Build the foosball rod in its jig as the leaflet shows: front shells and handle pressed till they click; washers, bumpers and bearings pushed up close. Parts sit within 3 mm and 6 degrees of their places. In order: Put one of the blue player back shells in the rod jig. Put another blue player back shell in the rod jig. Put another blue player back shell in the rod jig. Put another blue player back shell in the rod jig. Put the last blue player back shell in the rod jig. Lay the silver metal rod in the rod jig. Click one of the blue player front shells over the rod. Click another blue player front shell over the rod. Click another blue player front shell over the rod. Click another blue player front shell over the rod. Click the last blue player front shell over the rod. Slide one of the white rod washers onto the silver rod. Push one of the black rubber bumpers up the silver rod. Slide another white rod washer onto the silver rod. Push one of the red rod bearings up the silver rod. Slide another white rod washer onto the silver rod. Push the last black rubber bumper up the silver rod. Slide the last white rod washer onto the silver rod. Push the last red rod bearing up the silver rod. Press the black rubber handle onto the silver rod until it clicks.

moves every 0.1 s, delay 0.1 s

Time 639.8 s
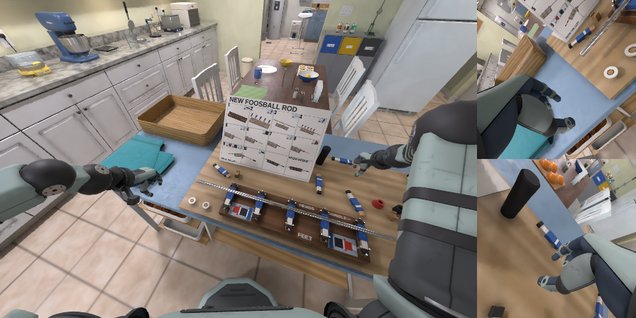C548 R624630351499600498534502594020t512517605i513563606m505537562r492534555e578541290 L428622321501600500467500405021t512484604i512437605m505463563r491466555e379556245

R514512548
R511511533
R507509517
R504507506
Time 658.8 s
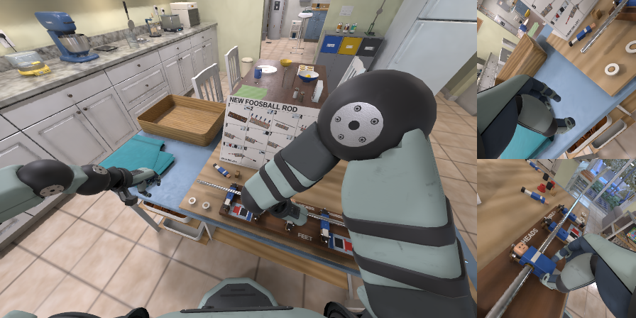C548 R546631302509596526594500465015t513520605i513559605m505538553r492536547e536526279 L427622321500600500468500405021t512484604i512437605m505463563r491466555e379556245

R523482505501500500500t500497500i500502500m500500505r500500505
R539481510502501499500m500500505r500499505
R554483514502501499500m500500504
R563486516502501499500m500499504r500499503
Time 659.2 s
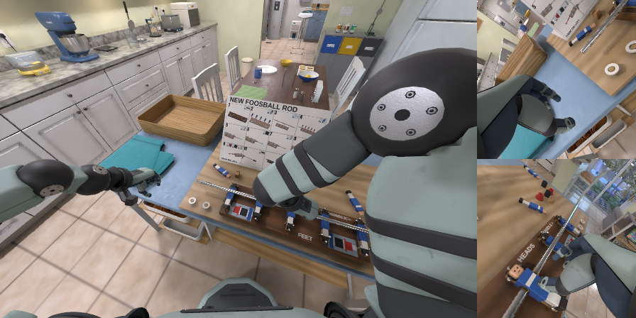C548 R559624306510596527593500464021t513516605i513563605m505537559r492535553e546520276 L428622321501600500468500405021t512484604i512437605m505463563r491466555e379556245

R567489517503501499500
R569491518503501499500
R570493518503501498500
R569496518503501498500
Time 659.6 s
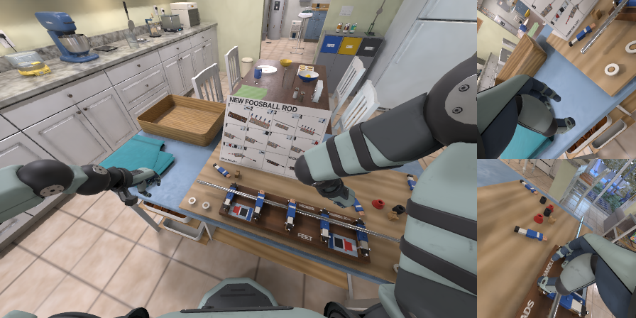C548 R586620313511595530593501463021t513516605i513563605m505536562r492534555e562519274 L427622321500600500467500405021t512484604i512437605m505463563r491466555e379557245

R569499518503501498500
R569501518504501499500
R570502519504501498500e538517504
R570504519503501498500
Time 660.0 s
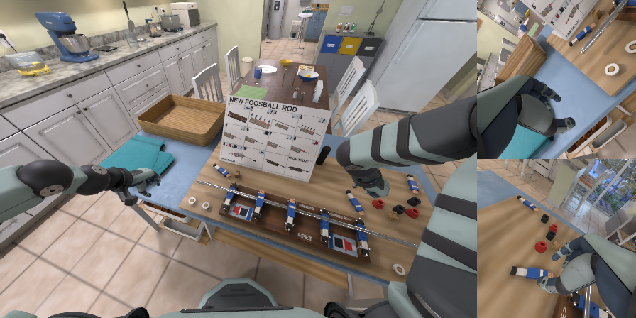C548 R616619321514593534592501461021t513516605i513563605m505536562r492534555e578524275 L427622321501600500468500405021t512484604i512437605m505463563r491466555e379557245

R570507519503501498500
R569509519504501499500
R569510519504501499500
R568512518503501498500
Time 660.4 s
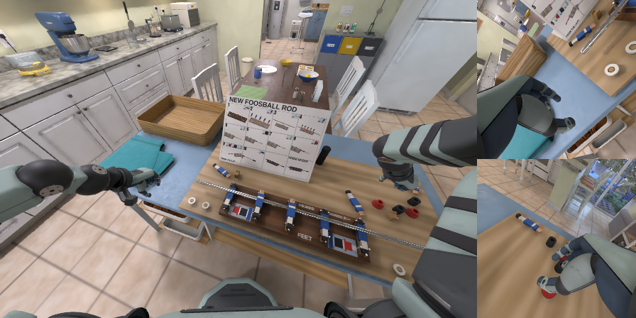C548 R645622329516592537592501460021t513516605i513563605m505536562r492534555e591535278 L427622321500600500468500405021t512484604i512437605m505463563r491466555e379557245

R568514518503501498500
R566517518504501499500
R564519517504502499500
R553521514504501498500e512563515
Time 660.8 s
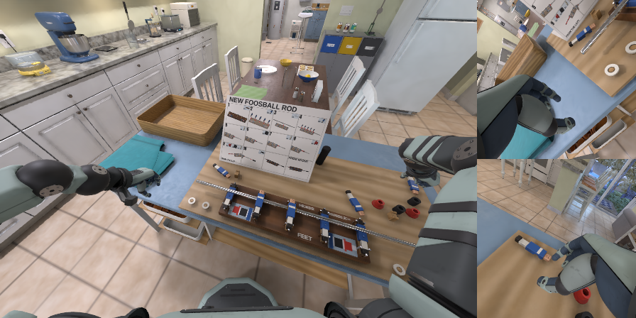C548 R673629336518590540591500458021t513516605i513563605m505536562r492534555e600556284 L427622321500600500468500405021t512484604i512437605m505463563r491466555e379557245

R539521511
R521515507502500499500
R509510503
R502505501
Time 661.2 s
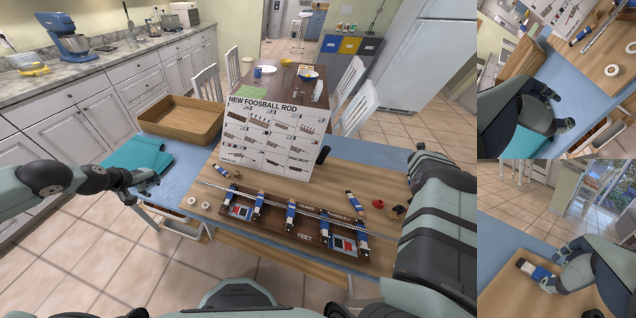C548 R688636340520589542591500458021t513516605i513563605m505536562r492534555e603575286 L427622321500600500468500405021t512484604i512437605m505463563r491466555e378557244

hold
R498499499
hold
hold
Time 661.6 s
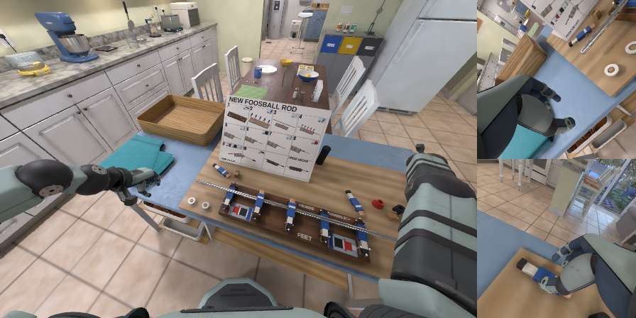C548 R688638341520588542591500458021t513516605i513563605m505536562r492534555e603576286 L427622321500600500468500405021t512484604i512437605m505463563r491466555e378557245

hold
hold
R498499499
R497498499
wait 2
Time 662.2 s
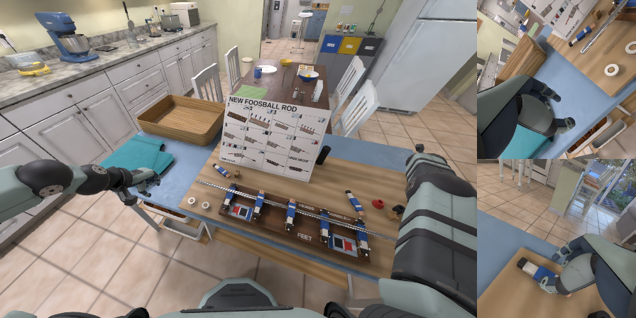C548 R688637341520588542591500458021t513516605i513563605m505536562r492534555e603575286 L427622321500600500468500405021t512484604i512437605m505463563r491466555e378557245

hold
R499503499
R499506499
R499510499
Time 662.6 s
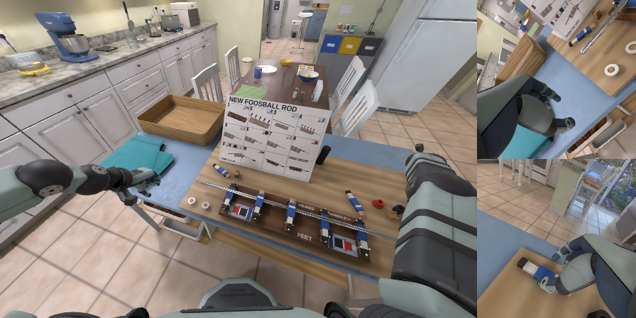C548 R688638341520588542591500458021t513516605i513563605m505536562r492534555e603576286 L427622321500600500468500405021t512484604i512437605m505463563r491466555e379557245

R499512499t500502500i500499500
R499511498t500505500i500495500
R499507498t500509500i500492500
R499503499t500511500i500490500
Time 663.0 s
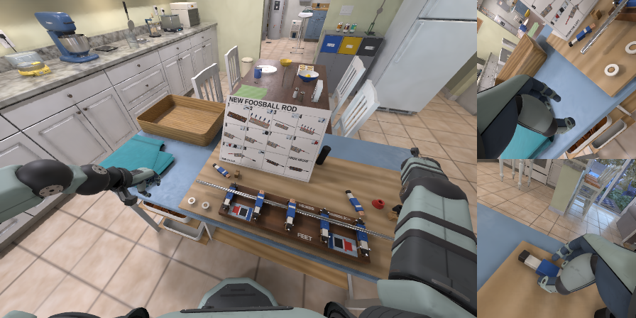C548 R688643341520588542591500458017t513518605i513560605m505536562r492534555e603580286 L427622321500600500468500405021t512484604i512437605m505463563r491466555e378557245

Rt500502500i500498500
Rt500507498i501493498m500500499r500500499
R499500499t501514495i502486495m500500497r500500497
Rt501518494i502483494
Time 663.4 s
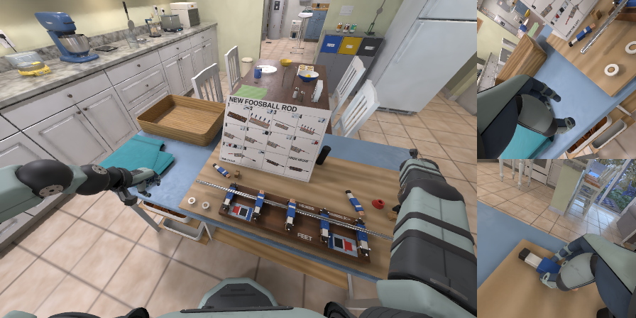C548 R688644341520588542591500458011t513523605i513556605m506536562r492534555e603581286 L427622321500600500468500405021t512484604i512437605m505463563r491466555e379557245

Rm500500497
R499498498t502521493i504480493m500500497r500500498
R499495498t503528488i505473488r500500498
R498491498500499500500m500500497r500500498
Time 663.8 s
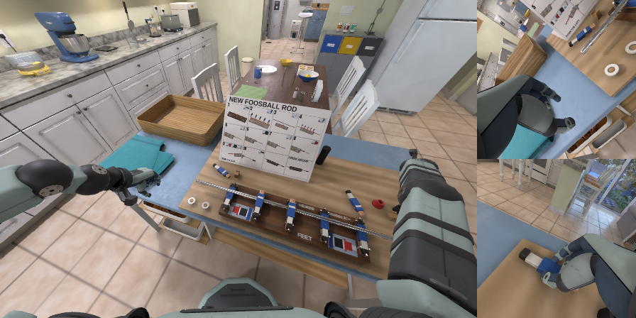C548 R688644341520588542591500458009t513524604i513555605m506536559r492534552e603581286 L427622321500600500468500405021t512484604i512437605m505463563r491466555e379557245

R494487497500495500500t504529488i503472487r500500498
R487484494500490500500m500500497r500500498
R478485490500482500500r500501498
R471487487500476500500t504529487m500500498r500501498
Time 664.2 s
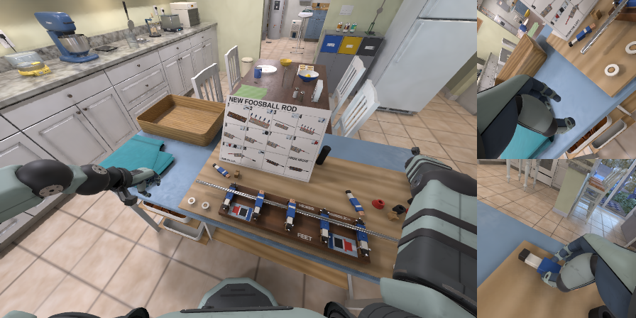C548 R684639339515588544595500467008t512524604i513554605m506536555r492534549e604564283 L427622321500600500468500405021t512484604i512437605m505463563r491466555e378556244

R464490484500470501500
R457493481500464501500
R452494480500460501500m500501499r500501499
R451495480500459501500
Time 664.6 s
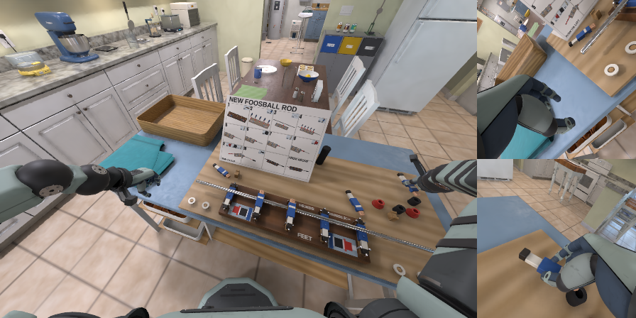C548 R670635334497588547600500507008t513525604i513555605m506536554r492535548e607548273 L427622321500600500468500405021t512484604i512437605m505463563r491466555e379557245

R451494480500459501500
R451494480500458501500
R451494481500458501500
R451494481499458501500
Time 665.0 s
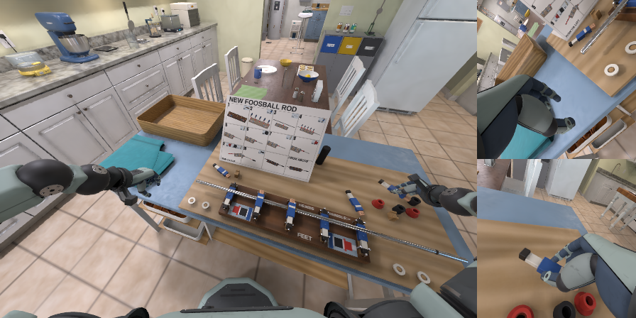C548 R649633326472588537579500561008t513525604i513555605m506537553r492536547e609540262 L427622321500600500468500405021t512484604i512437605m505463563r491466555e379556245

R451494481499458501500e505500492
R450493482500457501500
R450494481500458502500
R450495481499458501500
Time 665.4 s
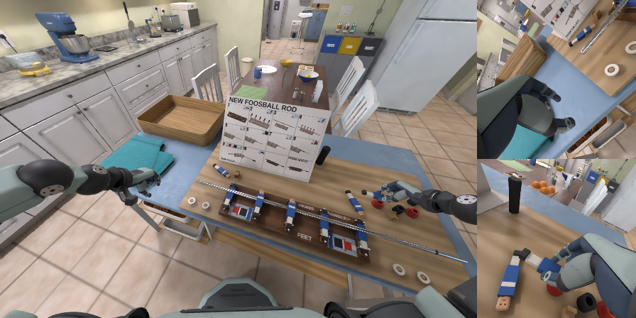C548 R625630317455588511523499597008t513525604i513555605m506537553r492536547e610539258 L427622321500600500468500405021t512484604i512437605m505463563r491466555e379557245

R450495481499458501500
R449494481499457501500
R448494480499457500500
R448494480499458500500e479494523
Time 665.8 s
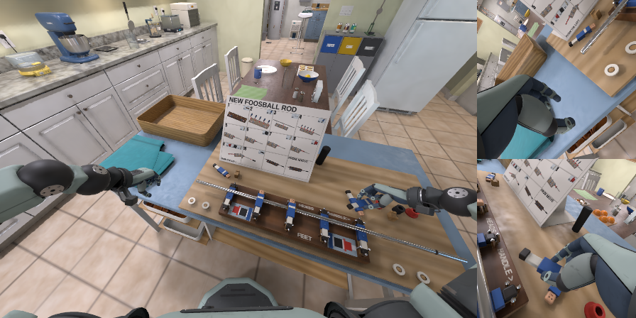C548 R606629309455588487471499596008t513525604i513555605m506537553r492536547e607538263 L427622321500600500468500405021t512484604i512437605m505463563r491466555e379557245

R448494480499459501500e475493524
R448495480499458501500
R454498482499463500500
R462501485499469500500
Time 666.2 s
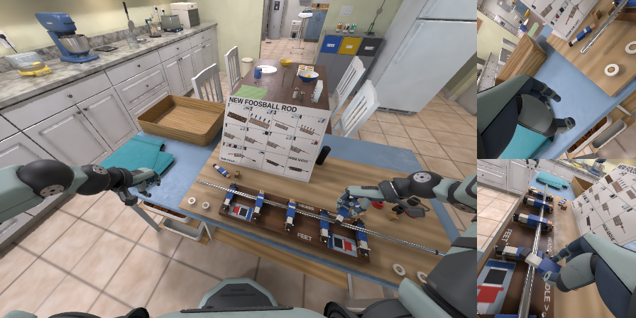C548 R583626300473589462418500557008t513525604i513555605m506537553r492536547e592534276 L427622321500600500468500405021t512484604i512437605m505463563r491466555e379557245

R474503489499479501500
R486504492499488501500
R495504496500495500500
hold
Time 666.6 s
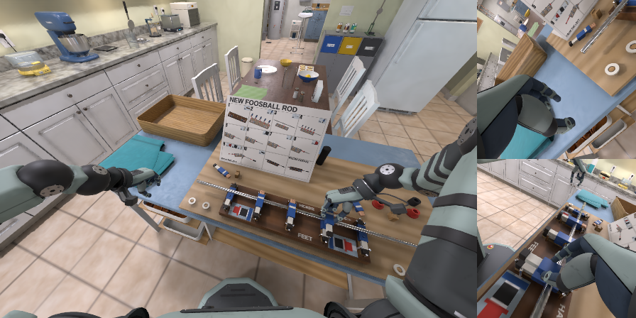C548 R574628296484588455405500533008t513525604i513555605m506537553r492536547e585534282 L427622321500600500468500405021t512484604i512437605m505463563r491466555e379557245

R500500499
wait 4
R501500499
hold
R501500499
hold
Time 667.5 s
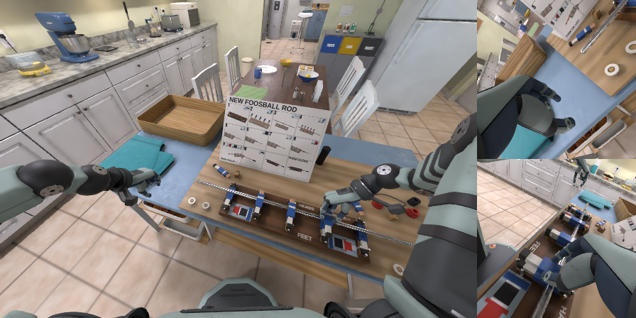C548 R574628296485588455405500532008t513525604i513555605m506537553r492536547e585535282 L427622321500600500468500405021t512484604i512437605m505463563r491466555e379557245

hold
R501502497502501501500
R501505496503501502500
R500507497
R500508498
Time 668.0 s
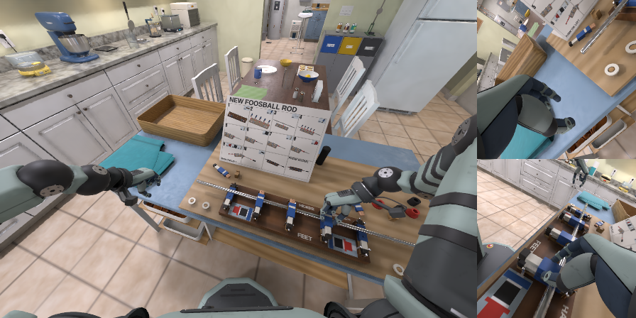C548 R574630295483589458406497533008t513525604i513555605m506537553r492536547e586536282 L427622321500600500468500405021t512484604i512437605m505463563r491466555e379557245

R500508499
R500506499
R500505499
R501505499
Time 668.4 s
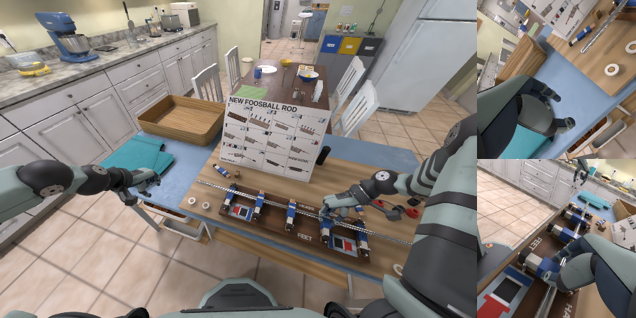C548 R574632295483589458406497533008t513525604i513555605m506537553r492536547e586537283 L427622321500600500468500405021t512484604i512437605m505463563r491466555e379557245

R501506499
R500507498
hold
R501505498
R501499498
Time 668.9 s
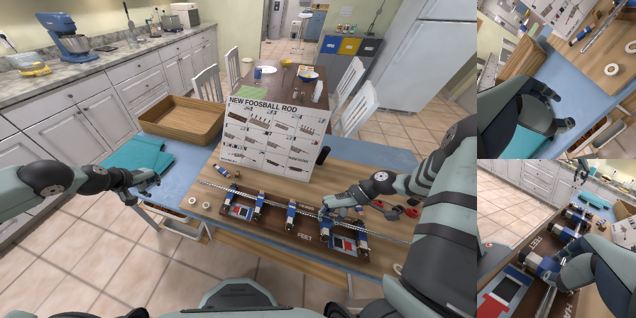C548 R574633296483589458406497533008t514525604i513555605m506537553r492536547e587538284 L427623321500600500468500405021t512484604i512437605m505463563r491466555e379557245

R501494498
R501494498
hold
hold
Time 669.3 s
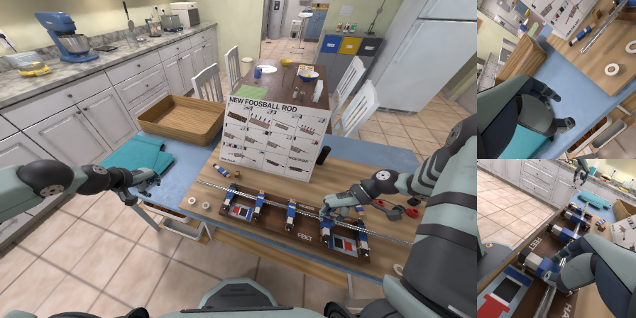C548 R574632295483589458406498533008t513525604i512555605m506537553r492536547e586537283 L427622321500600500468500405021t512484604i512437605m505463563r491466555e379556245

hold
hold
hold
R500501498t502516495i503483495
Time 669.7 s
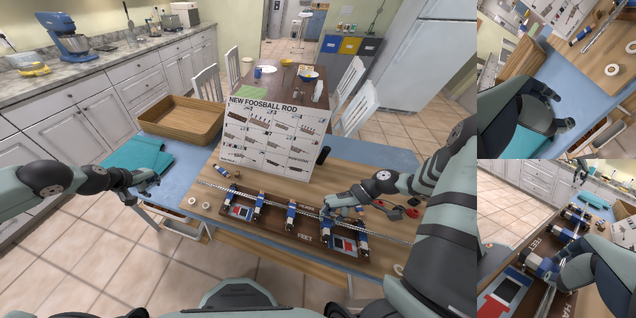C548 R574632295483589458406498533008t512525604i512555605m506537553r492536547e586537282 L427622321500600500468500405021t512484604i512437605m505463563r491466555e379557244

R500503498t500502500i500498500
R500502499t500499500i500501500
hold
R500499499t500500499i500500499
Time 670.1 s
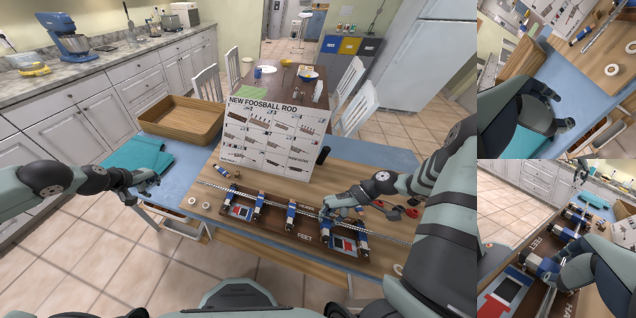C548 R574632296483589458406498533011t512523604i512557606m506537553r492536547e586537283 L427622321500600500468500405021t512484604i512437605m505463563r491466555e379557245

R500498499t500499500i500501500
R500495499t500496500i500504500
R501491499501502500500t500492500i500507500m500499504r500499504
R504487501501507500500t500493500i500505500m500500505r500498505
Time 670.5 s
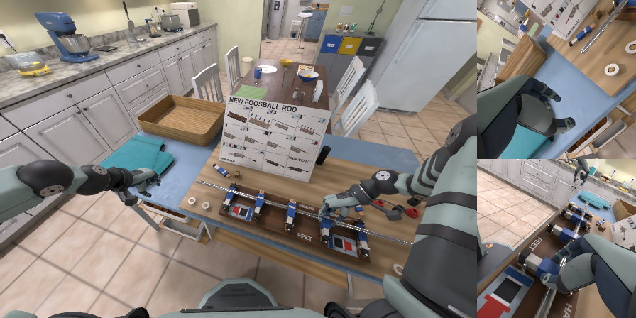C548 R574631295483589458406498533015t512521604i512560605m506537553r492536547e586536282 L427622321500600500468500405021t512484604i512437605m505463563r491466555e379557245

R508486503502514499500t500496500i500502500m500501506r500498506
R514487506503524497500m500500505r500499505
R519490508504532496500m500500504
R522493509505537495500m500499503r500500502
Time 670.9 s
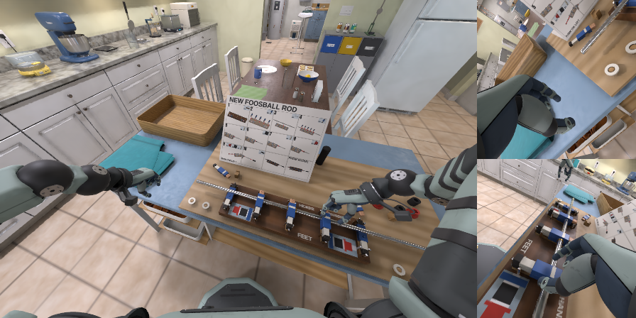C548 R577626297477591465415498552022t512516604i512563605m506537559r492534553e588531276 L427622321500600500468500405021t512484604i512437605m505463563r491466555e379557245

R523496509505540494500r500500501
R522499510503542493500r500500501
R522500510502542493500
R521500510502541492500
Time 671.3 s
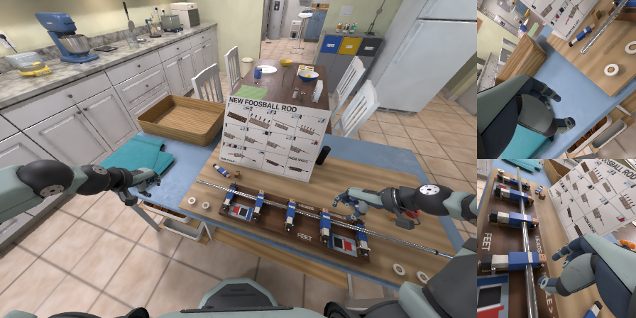C548 R586625303469594487457499590021t512516604i512563605m506536562r492534555e589525267 L427622321500600500468500405021t512484604i512437605m505463563r491466555e379557245

R522501511501542492500
R521503511499541492500
R521504511498541492500e457497523
R521505511497541492500
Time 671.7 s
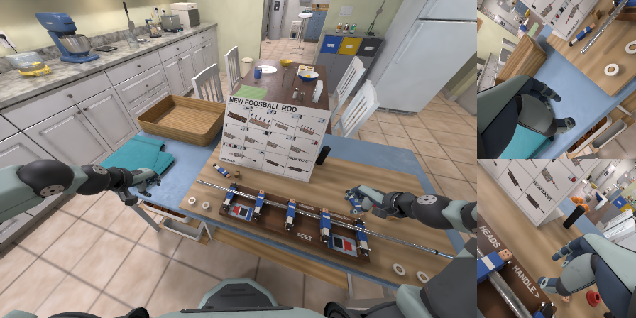C548 R595625308477597504517500598021t512516604i512563605m506536562r492534555e581520267 L427622321500600500468500405021t512484604i512437605m505463563r491466555e379557245

R521506512496542492500
R520507513496541494500
R520508513495540495500
R520510513494540495500
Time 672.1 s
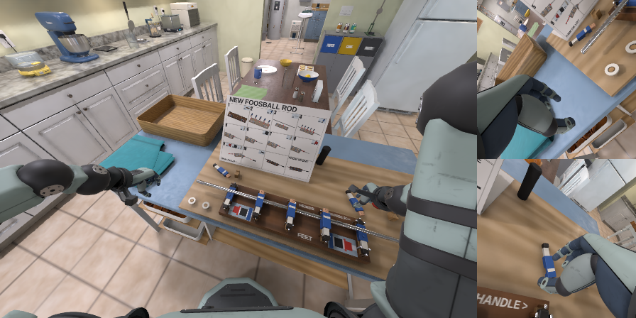C548 R606628314492599508575501566021t512516604i512563605m506536562r492534555e551527284 L427622321500600500468500405021t512484604i512437605m505463563r491466555e379556245

R521512513494540496500
R518515511495535497500
R515517508495527498500
R510515504497517499500
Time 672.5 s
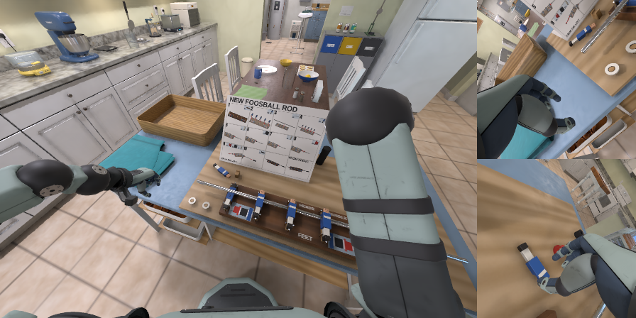C548 R614634319499600502598500519021t512516604i512563605m506536562r492534555e544538292 L427622321500600500468500405021t512484604i512437605m505463563r491466555e379557245

R505511501499509500500
R502505499
hold
R500500499
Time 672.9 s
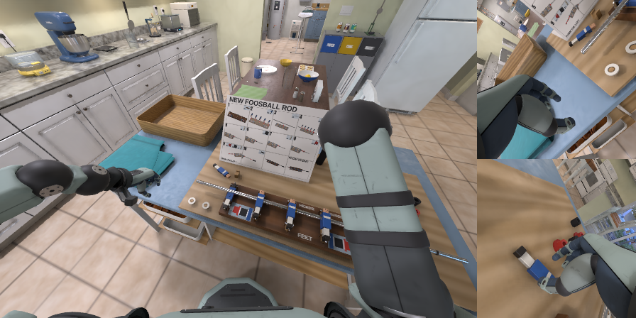C548 R616637320500600500600500507021t512516604i512563605m506536562r492534555e545541294 L427622321500600500468500405021t512484604i512437605m505463563r491466555e379557245

hold
hold
R501503499
R501506499
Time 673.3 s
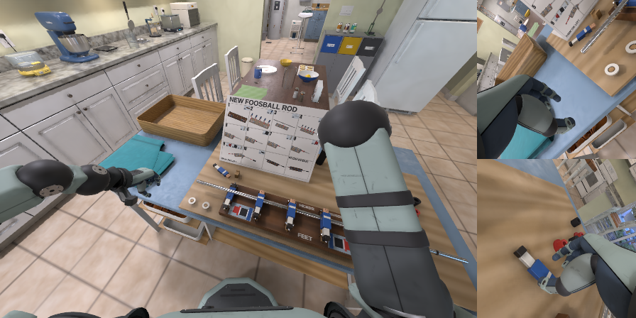C548 R616638320500600500600500507021t512516604i512563605m506536562r492534555e545542294 L427622321500600500468500405021t512484604i512437605m505463563r491466555e379557245

R500511499
R500514499t500501500i500498500
R501512499500500499500t500504500i500495500
R501508499t500508500i500492500
